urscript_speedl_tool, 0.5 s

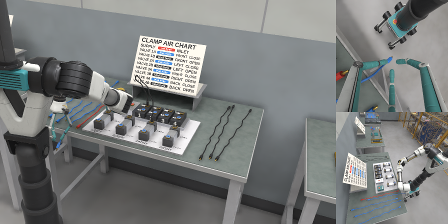R -527 973 1433, -12 97 -22, -97 -16 -19, 29, tips 0 -21 199, 18 10 199, -17 10 199. Base. Camera 1803, 2 48 87, 100 -5 0

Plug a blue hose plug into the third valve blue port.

speedl(in_tool([-0.012, -0.028, 0.036, -0.11, -0.02, -0.03]), a=5)
rq_move(227)
set_thumb([0.000, 0.005, 0.001])
set_index([-0.007, -0.004, 0.001])
set_middle([0.006, -0.004, 0.000])
set_base([0.000, 0.000, 0.000])
